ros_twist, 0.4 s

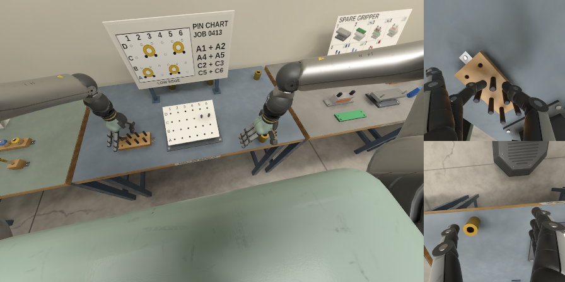R 402 -283 945, 0 0 -100, 0 100 0, 126, tips 0 -75 145, 23 74 147, 0 74 147, -23 74 147. L 590 332 876, 0 0 -100, 71 -70 0, 27, tips 0 23 144, 23 -96 135, 0 -22 146, -23 -95 135. Base. Camera 120 -13 1513, 48 -10 -87, -20 -98 0

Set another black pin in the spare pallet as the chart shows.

right_twist: {linear: {x: 0.000, y: 0.000, z: 0.000}, angular: {x: 0.00, y: 0.00, z: 0.00}}
right_gripper: {position: 0.126}
right_thumb: {thumb_x: 0.000, thumb_y: 0.000, thumb_z: 0.000}
right_index: {index_x: 0.000, index_y: 0.000, index_z: 0.000}
right_middle: {middle_x: 0.000, middle_y: 0.000, middle_z: 0.000}
right_ring: {ring_x: 0.000, ring_y: 0.000, ring_z: 0.000}
left_twist: {linear: {x: -0.004, y: 0.005, z: -0.003}, angular: {x: 0.00, y: 0.00, z: 0.00}}
left_gripper: {position: 0.022}
left_thumb: {thumb_x: 0.000, thumb_y: -0.008, thumb_z: 0.000}
left_index: {index_x: 0.000, index_y: -0.007, index_z: -0.006}
left_middle: {middle_x: 0.000, middle_y: 0.010, middle_z: 0.000}
left_ring: {ring_x: 0.000, ring_y: -0.007, ring_z: -0.006}
cmd_vel: {linear: {x: 0.000, y: 0.000}, angular: {z: 0.000}}
